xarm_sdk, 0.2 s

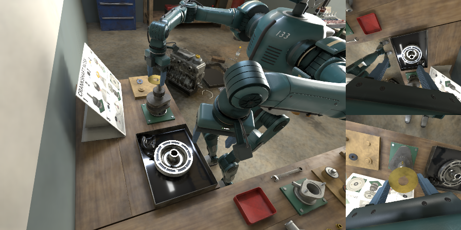R 555 -97 229, 1 0 -100, -42 91 0, 73. L 535 347 334, -9 -19 -98, 91 -42 0, 76. Base. Camera 762 573 699, -31 -65 -70, -94 33 11
right.set_servo_cartesian([555.1, -97.3, 228.8, -179.9, 0.6, -155.3])
right.set_gripper_position(561)
left.set_servo_cartesian([535.3, 346.7, 333.6, 179.8, 12.0, 64.9])
left.set_gripper_position(584)
base.move(0.0, 0.0, 0.0)

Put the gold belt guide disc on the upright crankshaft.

right.set_servo_cartesian([539.7, -104.8, 226.7, -180.2, 0.1, -155.7])
right.set_gripper_position(484)
left.set_servo_cartesian([535.2, 346.7, 333.6, 179.8, 12.0, 64.9])
base.move(0.1, 0.0, 0.0)
